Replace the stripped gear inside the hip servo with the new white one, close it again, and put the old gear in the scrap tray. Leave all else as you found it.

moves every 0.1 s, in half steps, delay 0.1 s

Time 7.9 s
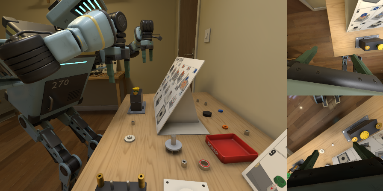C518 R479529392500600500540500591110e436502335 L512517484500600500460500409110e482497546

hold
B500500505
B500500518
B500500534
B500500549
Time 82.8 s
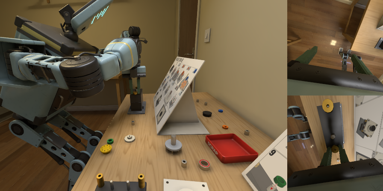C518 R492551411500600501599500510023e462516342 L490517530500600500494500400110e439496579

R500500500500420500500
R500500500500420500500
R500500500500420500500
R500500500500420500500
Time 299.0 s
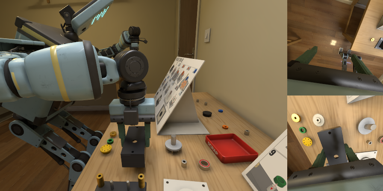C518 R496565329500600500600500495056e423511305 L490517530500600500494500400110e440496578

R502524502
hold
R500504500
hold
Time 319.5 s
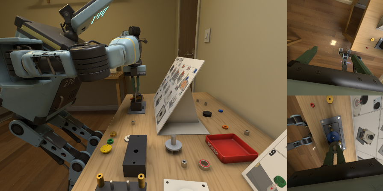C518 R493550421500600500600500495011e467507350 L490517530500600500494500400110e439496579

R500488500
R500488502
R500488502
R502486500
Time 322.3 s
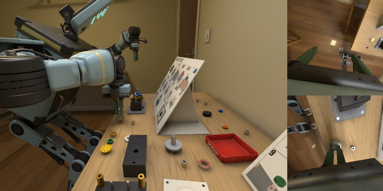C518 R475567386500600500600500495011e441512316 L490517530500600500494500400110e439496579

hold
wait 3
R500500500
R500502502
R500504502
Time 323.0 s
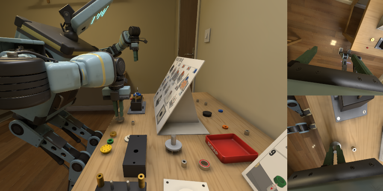C518 R475569386500600500600500495011e441513317 L490517530500600500494500400110e439496579

R500506500
R500508500
R500508500
R500506500
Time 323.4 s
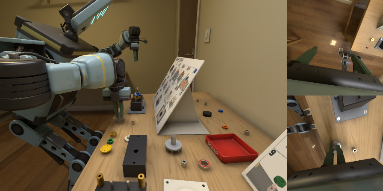C518 R475570386500600500600500495011e441514317 L490517530500600500494500400110e439496579

R500506500
R500506500
R500504502
R500504502
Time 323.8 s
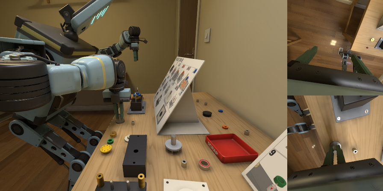C518 R475571386500600500600500495011e441514317 L490517530500600500494500400110e439496579

R500500500
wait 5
R500500500500500500525
hold
hold
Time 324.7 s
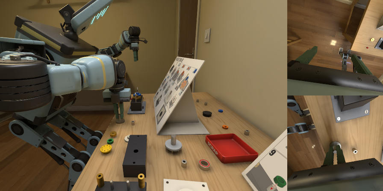C518 R475571386500600500600500495011e441514317 L490517530500600500494500400110e439496579

hold
hold
hold
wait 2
R498488500
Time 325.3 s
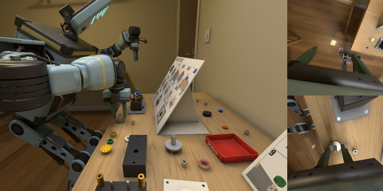C518 R475571386500600500600500495036e441514317 L490517530500600500494500400110e439496579

R498474500
R500462500
R500454500
R500444500
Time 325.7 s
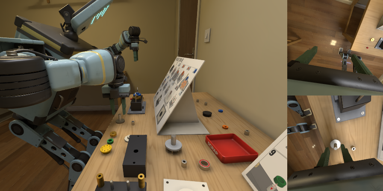C518 R475565386500600500600500495036e441512317 L490517530500600500494500400110e439496579

R500436500
R503432507
R510432520
R522446541e539468533
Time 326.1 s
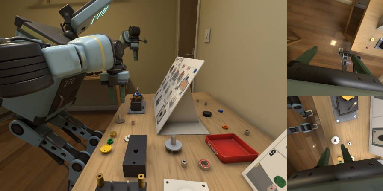C518 R475551388500600500600500494036e442507317 L489517530500600500494500400110e439496579

R531464557
R537478568
R539490574
R539494578
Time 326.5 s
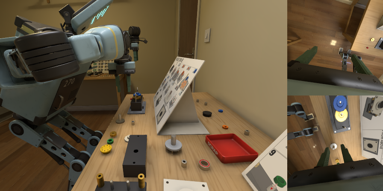C518 R482544400500600500600500495036e453502328 L490517530500600500494500400110e439496579

R539496578
R535502575
R530508572e535494567
R525514567
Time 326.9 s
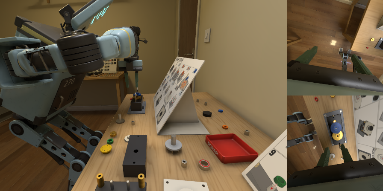C518 R489544417500600500600500495036e463501344 L490517530500600500494500400110e439496579

R519518559
R512532541
R506540521
R504536509
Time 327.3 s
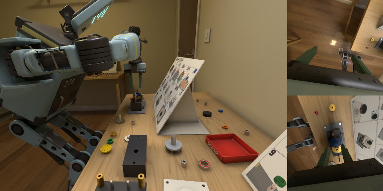C518 R493550428500600500600500495036e469503356 L490517530500600500494500400110e440496578

R501530504
R500516502
hold
R500500500
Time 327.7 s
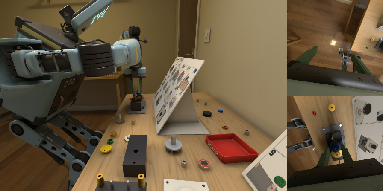C518 R493554429500600500600500495036e469505356 L490517530500600500494500400110e440496578

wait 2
R502500500
R502502498
R502504498
R500506498
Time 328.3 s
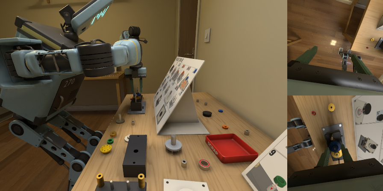C518 R493555429500600500600500495036e469505356 L490517530500600500494500400110e440496578

R500508498
R502508498
R502506498
R502504498
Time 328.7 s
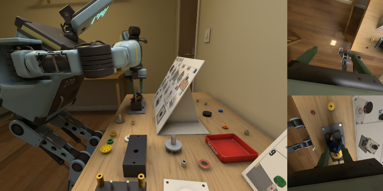C518 R494556428500600500600500495036e469506356 L490517530500600500494500400110e440496578

hold
hold
hold
R500500500500500500494
hold
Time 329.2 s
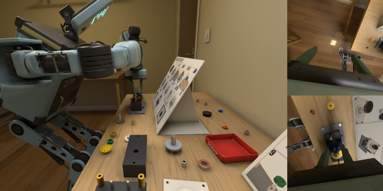C518 R494556428500600500600500495036e469507355 L490517530500600500494500400110e440496578

R500500500500500500494
hold
R500500500500500500494
hold
